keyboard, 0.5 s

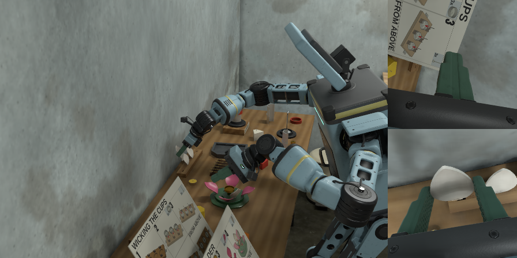R -83 970 1949, -56 81 17, 30 1 95, 51. L 52 755 1317, -82 57 12, -56 -82 7, 0. Base. Camera 1096, -1 40 92, 100 2 0

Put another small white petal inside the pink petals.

R> x10
